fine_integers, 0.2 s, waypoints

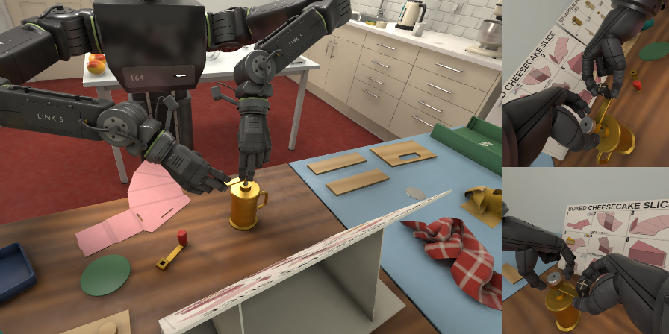R 523 71 957, -23 67 -71, 94 33 0, 23, tips 13 22 105, 20 57 105, 5 57 105, -8 34 56, -18 33 51. L 512 132 958, -2 2 -100, -96 28 3, 35, tips 13 -16 104, 20 -63 106, 5 -63 105, -9 -34 54, -18 -33 49. Base. Camera 957 -38 1316, -74 30 -59, 33 94 7
52310,7120,95735,-14124,-19893,-5832,2274,1258,2169,10463,2000,5682,10499,515,5724,10506,-846,3368,5600,-1809,3277,5050,51167,13169,95788,18794,-25038,-422,3461,1251,-1559,10429,2007,-6263,10563,535,-6296,10501,-862,-3377,5366,-1820,-3286,4888,0,0,0

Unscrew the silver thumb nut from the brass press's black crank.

52298,7061,95733,-14114,-19894,-5841,2238,1202,2134,10460,1987,5682,10582,513,5732,10503,-858,3425,5563,-1771,3356,5008,51305,13416,95936,10898,-29470,-180,3423,1264,-1553,10431,2005,-6309,10560,535,-6374,10499,-867,-3379,5516,-1757,-3246,4948,-12,-12,0
